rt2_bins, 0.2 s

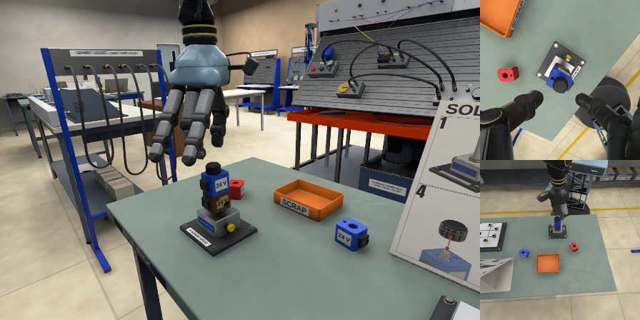R 695 4 1002, 0 0 -100, -67 -74 0, 50, tips 0 -38 176, 30 123 159, 0 35 178, -30 123 159. Camera 574 -483 1135, 34 88 -33, 93 -37 -4

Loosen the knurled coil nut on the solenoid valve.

0 128 127 126 128 128 99 171 128 128 128 128 128 128 128 128 128 128 128 128
